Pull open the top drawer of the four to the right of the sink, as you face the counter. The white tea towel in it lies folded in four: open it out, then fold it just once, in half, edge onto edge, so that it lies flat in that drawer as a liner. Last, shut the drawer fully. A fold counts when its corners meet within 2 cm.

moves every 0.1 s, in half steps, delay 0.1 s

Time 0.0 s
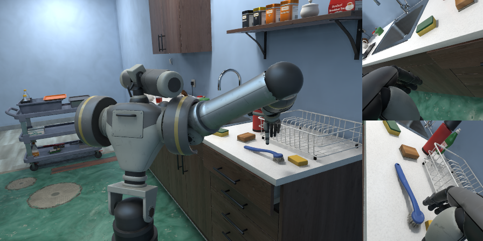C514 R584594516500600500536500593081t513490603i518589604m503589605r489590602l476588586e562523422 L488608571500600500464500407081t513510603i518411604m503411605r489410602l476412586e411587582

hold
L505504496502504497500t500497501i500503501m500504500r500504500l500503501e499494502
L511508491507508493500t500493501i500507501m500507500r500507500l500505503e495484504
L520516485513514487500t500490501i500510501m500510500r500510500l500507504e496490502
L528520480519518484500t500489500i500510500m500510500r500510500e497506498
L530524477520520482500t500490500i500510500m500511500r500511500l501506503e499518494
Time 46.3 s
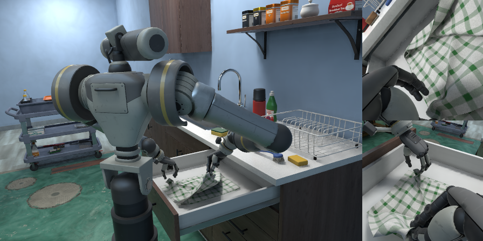C514 R522633525466583457450523584000t512530605i520539604m506539606r492536547l482535543e570572452 L476651557496600506409499459035t513484604i520437606m505436605r492466555l482467550e388568557

hold
Lt500499501i500502500m500501501
L500500500498508499500t500496501i500505500m500504501
L500500500498518499500t500499500i500502500m500502500
L499500502500526500500t500492498i500504499m500504499r500500499l500500499
L499498502499532502500t500498500i500501500m500502500r500499500l501500500
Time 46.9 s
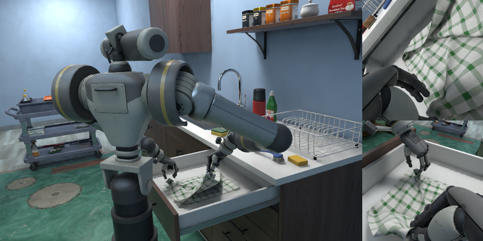C514 R522633525466583457450523584000t512530605i520539604m506539606r492536547l482535543e570572452 L476651557497600505405499468030t513482605i520440606m505439605r492467555l482467550e388566559

L497498501497534501500
L497498501497536501500r500500501
L497500501497536501500
L500500500497536501500
L499500502497534501500
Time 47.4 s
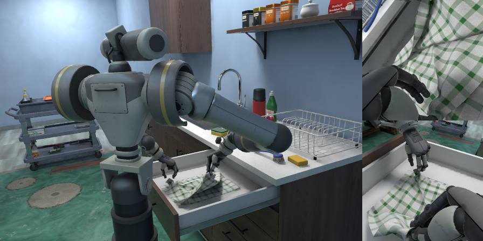C514 R522633525466583457450523584000t512530605i520539604m506539606r492536547l482535543e570572452 L475651557498600504400498501027t513480605i520441606m505441606r492466556l483467550e397553565

L498498503497534501500
L497498501497528501500
L499498502500520500500
L499500502500518500500e529482500
L499498502498522499500e522488500
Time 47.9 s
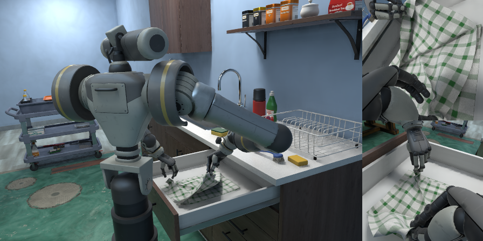C514 R522633525466583457450523584000t512530605i520539604m506539606r492536547l482535543e570571452 L475650558500600504404499527027t513480605i520441606m505441606r492466556l483467550e410542567

L498500499496528502500e520494499
L497500501498532503500
L497500501499534502500
L497500501498536499500e513504499
L497500501497536501500e508510498
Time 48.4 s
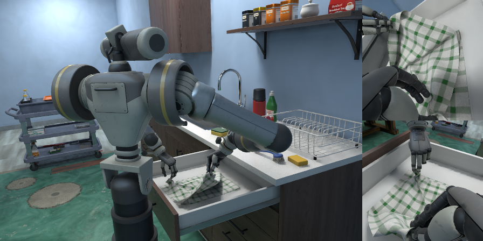C514 R522633525466583457450522584000t512530605i520539604m506539606r492536547l482535543e570572452 L474650558499600502415499553027t513480605i520441606m505441606r492466556l483467550e415541567

L497500501497536501500
L500498500497536501500e509512497
L500498500497534501500
L497500501497532501500e507516497
L499500502499530502500e502518497
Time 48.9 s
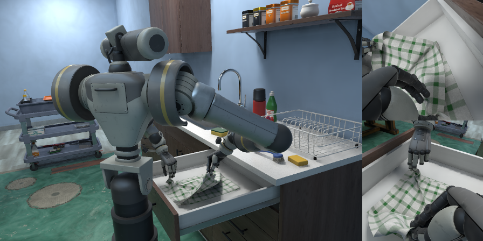C514 R522633525466583457450523584000t512530605i520539604m506539606r492536547l482535543e570572452 L474650558499600500438500578027t513480605i520441606m505441606r492466556l483467550e418545566

L499500502500524500500
L500498500500516500500
L500500500500508500500
L500500500
hold
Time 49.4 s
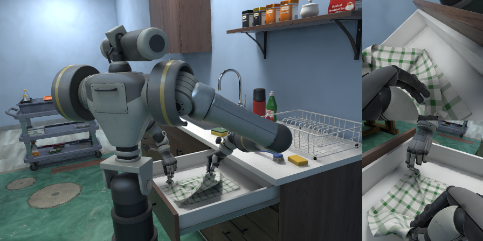C514 R523633525466583457450522584000t512530605i520539604m506539606r492536547l482535543e570572452 L474650558499600499452500588027t513480605i520441606m505441606r492466556l483467550e419546565

hold
L500514500e492520497
L502526501e490538493
L499530502e491542492
L501526503e494536491
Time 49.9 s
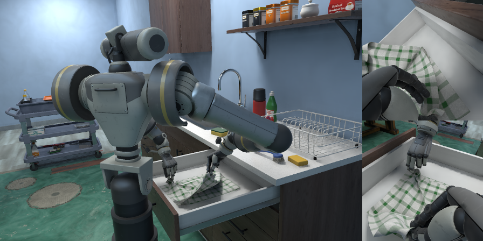C514 R522633525466583457450523584000t512530605i520539604m506539606r492536547l482535543e570572452 L474654558499600499452500587027t513480605i520441606m505441606r492466556l483467550e417553564

L500518500
hold
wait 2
Lt500495500i500504500m500504500
Lt500493500i500506500m500506500
Li500506500m500506500
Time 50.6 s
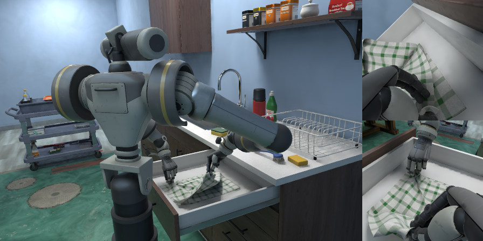C514 R522633525466583457450523584000t512530605i520539604m506539606r492536547l482535543e570572452 L474656558499600499452500587022t513478605i520443606m505443606r492466556l483467550e417555564

Lt500494500i500506500m500506500
Lt500494500i500506500m500506500
Lt500494500i500506500m500506500
Lt500494499i500506499m500506499
Lt500494499i500507499m500506499
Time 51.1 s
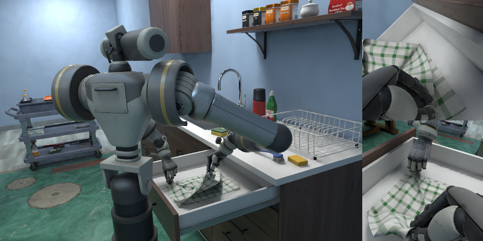C514 R522633525466583457450523584000t512530605i520539604m506539606r492536547l482535543e570572452 L474656558499600499452500587003t513468605i520452606m505453606r492466556l483467550e417555564

Lt500494500m500506500
Li500506500
Lt500498499i499506499m500507499
Lt501492498m499505498
Lt502481494i497506497m499509495r500500498l500500498
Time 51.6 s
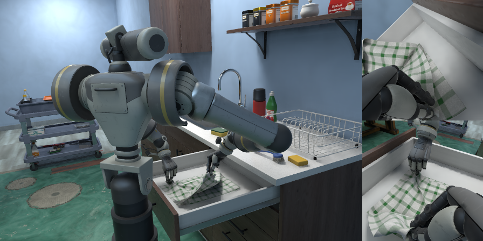C514 R522633525466583457450523584000t512530605i520539604m506539606r492536547l482535543e570572452 L474656558499600499452500587000t512469606i521458605m506457607r492466556l483467550e417555564

Lt503472489i496509495m498512492
Lt504469487i496511495m498515491r500500497l500500498
Ll501500498
Lr500500498
Li499513494r500500498l500500498
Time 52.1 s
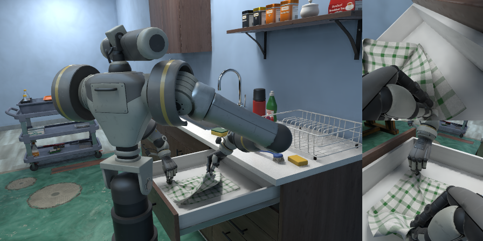C514 R522633525466583457450523584000t512530605i520539604m506539606r492536547l482535543e570572452 L474656558499600499452500587000t510465605i518457606m505457607r492466553l483467548e417555564

Li499514494r500500498l500500498
Lr500500498l500500498
Lr500500498l500500498
Lr500500498
Lr500499498l500499499
Ll500499499
L500490500
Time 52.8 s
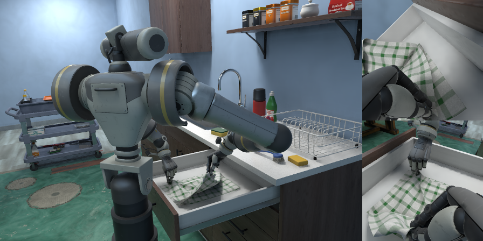C514 R522633525466583457450523584000t512530605i520539604m506539606r492536547l482535543e570572452 L474656558499600499452500587000t509465606i516457606m505457607r492466548l482466544e417555564

L500474500r500499499l500499499e484488506
L500462500e474484506
L500460500e474484506
L500470500r499499499e482488505
L500488500
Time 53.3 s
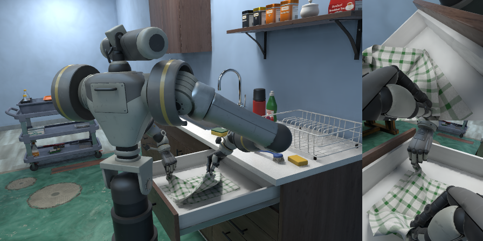C514 R522633525466583457450523584000t512530605i520539604m506539606r492536547l482535543e570571452 L474648558499600499452500587000t509465606i516457606m505457607r492465547l482465543e411551565

hold
L500500500
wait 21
R501498498 L500498500
R505484493494506501500 L503484502
R507468486487514501500 L510464507
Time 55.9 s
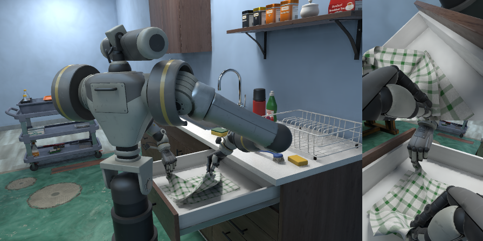C514 R523632524465583457450523584000t512530605i520539604m506539606r492536547l482535543e570571452 L474647558499600499452500587000t509465606i516457606m505457607r491464547l482465543e411550565

R510454478482520502500 L517442514498496499500
R510446471479524502500 L523428523498490499500
R512444469477526501500 L527416535498486499500
R510446468476524503500 L528410541497482498500
R506442470476524503500 L525408544497480498500
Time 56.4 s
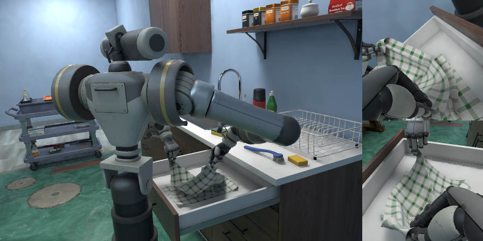C514 R525619517454574450468538587000t512530605i520539604m506539606r492536547l482535543e575561445 L480628565500600498445502583000t510465606i516457606m505457607r491464547l482465543e409538567

R502436472478524504500 L521406544497482498500
R501428474479522502500 L513402541497484498500
R498422474479522502500 L507402539497484498500
R495418479482520502500 L503402541497484498500
R493416478482520502500 L501402542497484498500
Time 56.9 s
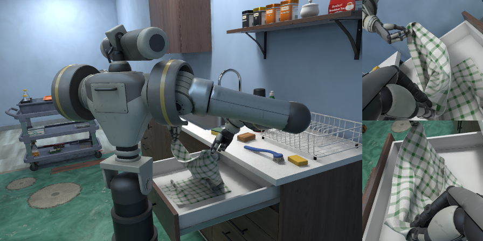C514 R525599510441562448485555582000t512530605i520539604m506540606r492536547l482535543e577549438 L484602576503600495431505573000t510465606i516457606m505457607r491464547l482465543e405525567

R492412480482520502500 L498400538497484498500
R490410479483522500500 L493400534498484496500
R488406479487522498500 L490400529498484496500
R484404477489524495500 L484398523496486495500
R480402476491526492500 L480398515496486495500e467450485
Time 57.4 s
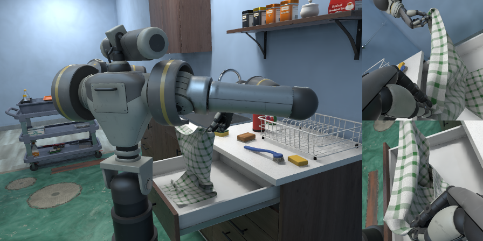C514 R522574504431555453502566575000t512530605i520539604m506540606r492536547l482535543e578537431 L482574585507600493422510561000t510465606i516457606m505457607r491464547l482465543e398512565

R476402479495526489500e497480491 L476398510496486495500e464450482
R471400478499528484500e502480497 L472398502496488492500e459458479
R470400477500528483500e504482515 L468400497494488491500
R467398477501528481500 L464400492494488491500
R464402478504528481500 L462404491494490491500
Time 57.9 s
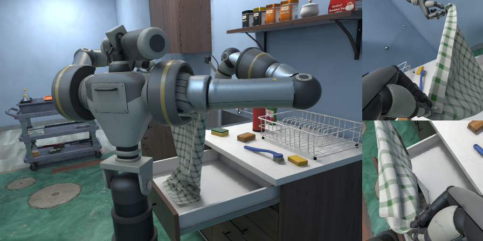C514 R514546498430565470531565569000t512530605i520539604m506539606r492536547l482535543e579532434 L475546586515598490416518551000t510466606i516457606m505457607r491464547l482465543e386501559

R466402479505528479500 L462406491494490491500
R466402479503530478500 L461406490494490491500
R463402480502530480500 L460404487494490491500
R461402478502528480500 L462404488496490492500
R466408479504526481500e461380563 L466412489496490492500
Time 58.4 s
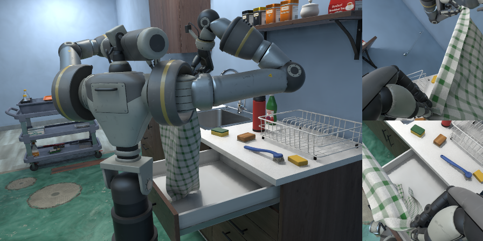C514 R505520493439579492561553558000t512530605i520539604m506539606r492536547l482535543e577516466 L465519583524596487413528541000t510466606i516457606m505457607r491464547l482465543e375494552

R469418481505524482500e461376507 L468420490496490492500
R475432483503520485500e465392473 L472432491497492493500
R480446486502516489500e469418467 L480446491497494493500
R490468493502510494500e479452474 L491470496
R497488501e492482487 L497490501
